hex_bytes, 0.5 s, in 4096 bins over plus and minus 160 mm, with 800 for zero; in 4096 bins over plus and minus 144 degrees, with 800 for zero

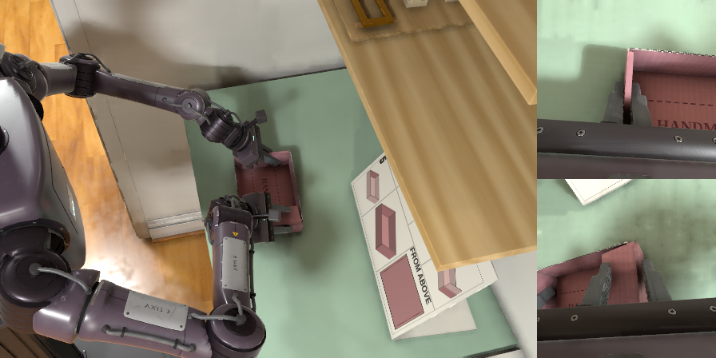R 46 1153 705, 65 66 37, 10 42 -90, 37. L 22 1189 911, 67 74 8, 12 0 -99, 6. Base. Camera 1215, 0 81 58, 100 -1 0

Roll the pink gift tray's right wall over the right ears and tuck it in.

77280788872F7FB73DAB47FF7FC802800800800F39800800800
